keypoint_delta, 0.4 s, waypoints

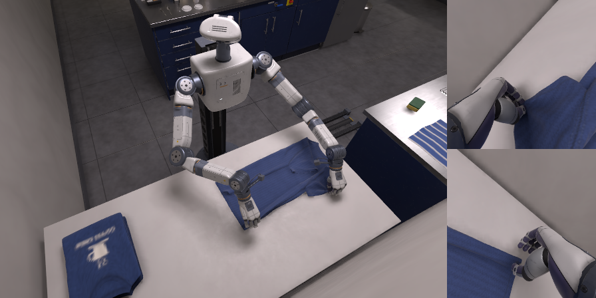R 127 1096 401, 1 100 0, 46 0 -89, 38, tips 15 20 125, 21 73 125, 4 73 125, -12 74 122, -28 76 109. L 560 1169 576, 0 100 -1, -23 0 97, 0, tips 14 -44 122, 16 -58 124, 4 -55 124, -13 -53 122, -28 -54 109. Base. Camera 1183, 0 81 59, 100 0 0

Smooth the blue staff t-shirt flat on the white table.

R501501499498499505502499497t499500500i500500500m500501500r500501500l500500500 L501504500500499502501499502t506472485i503519492m501508496r500500500l500500500 B500500500
